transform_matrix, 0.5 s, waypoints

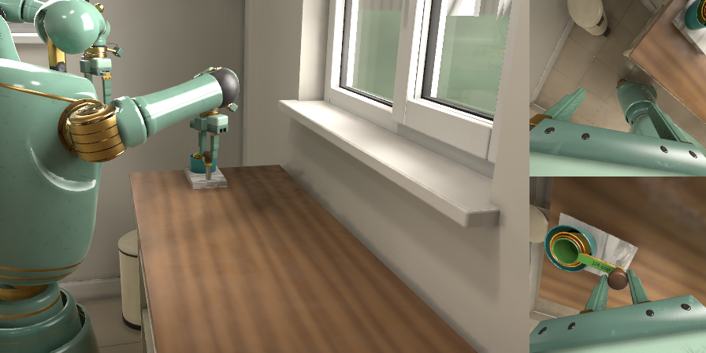R 567 10 104, -1 2 -100, 21 -98 -2, 33. L 366 303 246, 0 0 -100, 0 -100 0, 110. Base. Camera -349 -1294 541, 63 72 -30, 76 -65 3
right matrix: 0.979 0.206 -0.008 0.567 0.206 -0.978 0.018 0.010 -0.004 -0.019 -1.000 0.104; gripper: 0.033
left matrix: 1.000 0.001 0.000 0.366 0.001 -1.000 0.000 0.303 0.000 0.000 -1.000 0.246; gripper: 0.110
base: 0.000 0.000 0.000

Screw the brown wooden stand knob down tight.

right matrix: 0.834 -0.551 0.005 0.567 -0.551 -0.834 0.018 0.010 -0.006 -0.018 -1.000 0.104; gripper: 0.027
left matrix: 1.000 0.001 0.001 0.366 0.001 -1.000 0.000 0.303 0.001 0.000 -1.000 0.246
